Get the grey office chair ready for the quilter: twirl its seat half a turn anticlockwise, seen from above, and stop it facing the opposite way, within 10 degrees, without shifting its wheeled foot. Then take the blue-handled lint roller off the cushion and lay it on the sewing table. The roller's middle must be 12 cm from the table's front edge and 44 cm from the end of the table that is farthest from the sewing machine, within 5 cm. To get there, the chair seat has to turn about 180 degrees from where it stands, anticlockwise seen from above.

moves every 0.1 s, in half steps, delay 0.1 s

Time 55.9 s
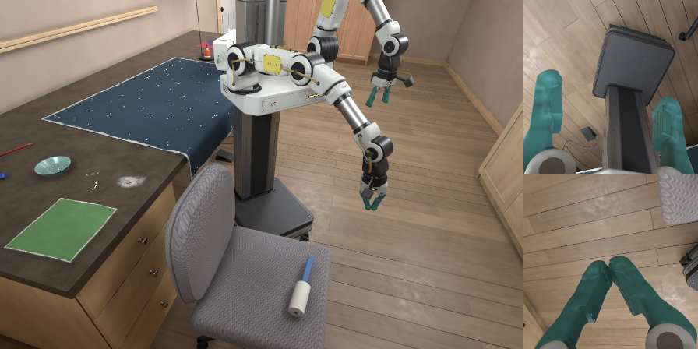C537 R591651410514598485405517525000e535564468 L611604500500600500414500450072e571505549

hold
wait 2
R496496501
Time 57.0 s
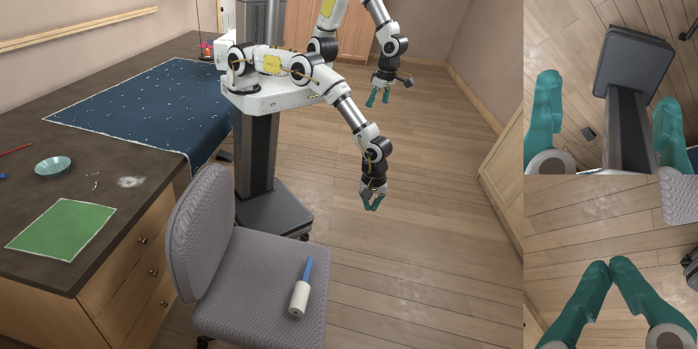C537 R591653410514598485405517525000e535565468 L611605500500600500414500450072e571507549

R499532503e500536500 L498532501e500536500
R498540501e500546500 L499542503e501544497
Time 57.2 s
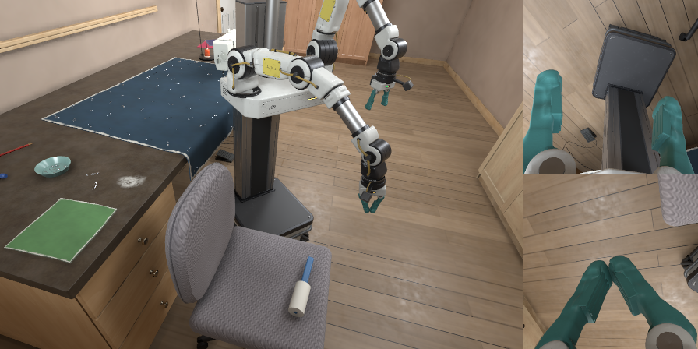C537 R591656410514598485405517525000e535568468 L611609500500600500414500450072e571510549

R498548501e500552500 L499548503e503548495
R498556501e499558498 L498556501e506548492
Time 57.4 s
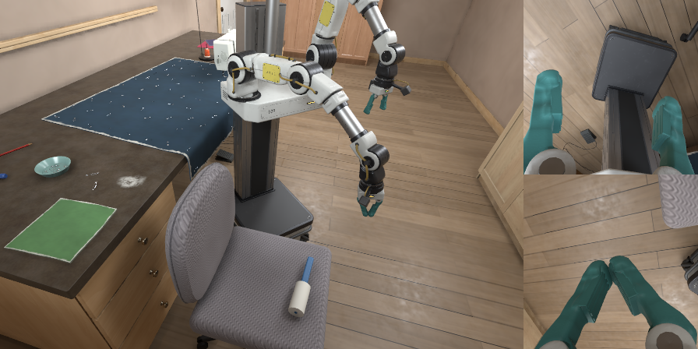C537 R591661410514598485405517525000e535573468 L611613500500600500414500450072e571514549

R499554503e499556498 L498554501e504548492
R498550501e500554500 L498550501e503548495
